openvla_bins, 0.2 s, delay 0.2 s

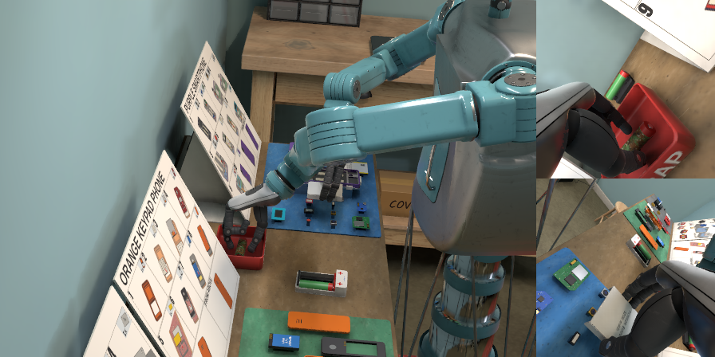R 131 22 1915, -20 86 46, -7 46 -89, 53, tips 15 13 124, 21 81 125, 4 81 125. L -55 133 1776, -14 97 21, 99 14 1, 15, tips 14 -25 125, 15 -67 125, 7 -43 70. Base. Camera 961, 6 -89 -46

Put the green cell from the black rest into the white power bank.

128 128 128 128 128 128 103 128 128 128 128 128 128 128 128 128 129 119 123 128 128 128 40 128 128 128 128 128 128 128 128 128 128 128 128
